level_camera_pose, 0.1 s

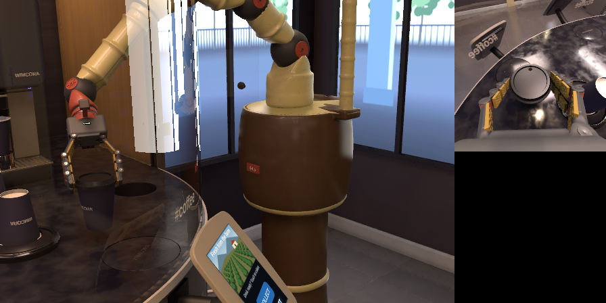R -311 355 1133, 26 65 -71, -94 0 -34, 94. Camera 1435, 0 25 97, 100 2 0
R422589533526565429406500466094

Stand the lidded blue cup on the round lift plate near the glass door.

R431589527531564430408501461086
